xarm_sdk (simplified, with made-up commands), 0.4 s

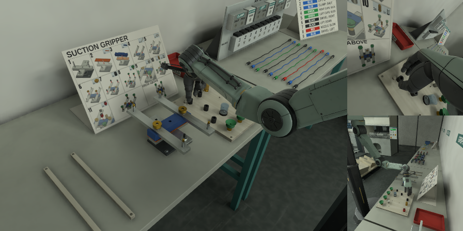R 177 -679 45, -2 -3 -100, -66 -75 3, 29, tips 19 32 149, 30 80 150, 8 80 150, -13 49 80. Base. Camera 611 143 669, -32 -71 -62, -93 36 6
arm.set_servo_cartesian([176.6, -678.8, 45.0, 178.0, -0.3, -41.0])
arm.set_gripper_position(213)
arm.move_thumb(19.2, 32.2, 148.8)
arm.move_index(30.4, 80.1, 150.2)
arm.move_middle(8.2, 80.4, 149.9)
arm.move_ring(-13.3, 48.7, 80.1)
base.move(0.0, 0.0, 0.0)

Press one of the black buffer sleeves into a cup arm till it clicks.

arm.set_servo_cartesian([176.5, -678.8, 30.2, 178.1, 0.2, -40.0])
arm.set_gripper_position(155)
arm.move_thumb(19.2, 37.2, 148.8)
arm.move_index(30.4, 74.1, 150.2)
arm.move_middle(8.2, 75.4, 149.9)
arm.move_ring(-13.3, 48.7, 80.2)
